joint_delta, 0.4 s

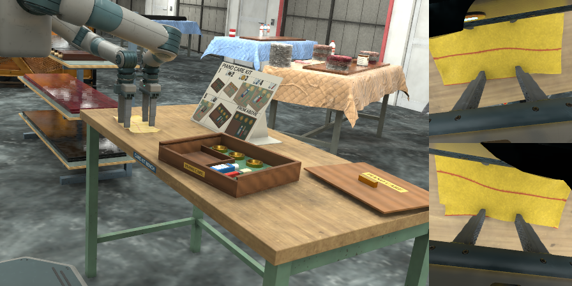R joints 73 -2 -103 71 77 -73 -98, 586 112 14, 1 0 -100, 9 100 0, 66. L joints 61 33 -91 113 61 -84 77, 478 119 14, -1 0 -100, -8 -100 0, 66. Torso joints 843. Base. Camera -317 -1676 526, 55 79 -28, 83 -55 9

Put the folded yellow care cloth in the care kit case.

R498498499496500501498497 L498499499497499502498497 T499 B500500500
